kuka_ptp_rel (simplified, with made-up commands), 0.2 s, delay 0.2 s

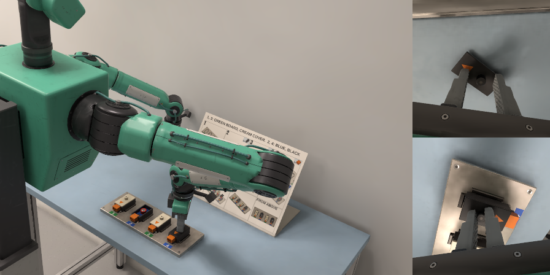R joints 75 65 -122 132 -129 63 -40, 328 -292 54, 0 1 -100, -88 -48 0, 11. L joints 74 8 -107 51 -91 65 -147, 704 58 20, 0 0 -100, -22 -97 0, 35. Torso joints 800. Base. Camera -720 -1057 1126, 72 48 -49, 59 -80 8

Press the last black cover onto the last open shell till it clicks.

R: GRIP(0.4)
L: PTP_REL {A1 -0.09, A2 -0.08, A3 0.16, A4 -0.36, A5 0.22, A6 0.07, A7 -0.41}
L: GRIP(0.3)
